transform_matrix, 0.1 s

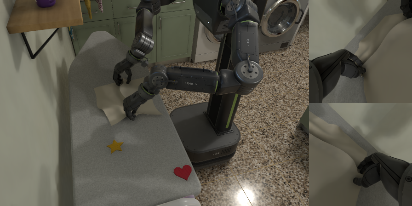R 560 173 892, 1 0 -100, 100 -8 1, 23, tips 12 21 104, 17 61 106, 4 53 106, -11 49 102, -23 50 92. L 561 374 891, 1 0 -100, -100 9 -1, 0, tips 17 -40 103, 18 -51 105, 4 -34 103, -11 -40 103, -23 -41 92. Camera 656 1025 1563, -20 -70 -69, -96 28 -1
right matrix: 0.082 0.997 0.013 0.560 0.997 -0.082 0.002 0.173 0.003 0.013 -1.000 0.892; gripper: 0.023; thumb: 0.012 0.021 0.104; index: 0.017 0.061 0.106; middle: 0.004 0.053 0.106; ring: -0.011 0.049 0.102; little: -0.023 0.050 0.092
left matrix: -0.091 -0.996 0.013 0.561 -0.996 0.091 -0.003 0.374 0.002 -0.013 -1.000 0.891; gripper: 0.000; thumb: 0.017 -0.040 0.103; index: 0.018 -0.051 0.105; middle: 0.004 -0.034 0.103; ring: -0.011 -0.040 0.103; little: -0.023 -0.041 0.092

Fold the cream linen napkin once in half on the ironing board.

right matrix: 0.083 0.997 0.007 0.556 0.997 -0.083 0.000 0.172 0.001 0.007 -1.000 0.889; gripper: 0.016; thumb: 0.013 0.026 0.104; index: 0.017 0.060 0.105; middle: 0.004 0.047 0.106; ring: -0.011 0.044 0.102; little: -0.023 0.044 0.092
left matrix: -0.091 -0.996 0.011 0.561 -0.996 0.091 -0.002 0.375 0.001 -0.012 -1.000 0.890; thumb: 0.020 -0.075 0.076; index: 0.016 -0.029 0.095; middle: 0.005 -0.027 0.098; ring: -0.010 -0.040 0.103; little: -0.023 -0.042 0.092
